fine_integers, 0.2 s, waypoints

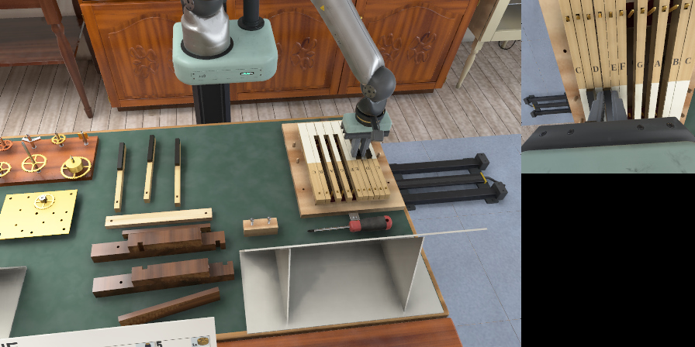R 497 375 58, 0 0 -100, 0 -100 0, 12. Base. Camera 1243 6 891, -64 9 -76, 12 99 2
49742,37471,5750,31389,-70,-55,1178,0,0,0

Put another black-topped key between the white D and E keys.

49737,37470,5780,31372,-60,-57,895,0,3,-1
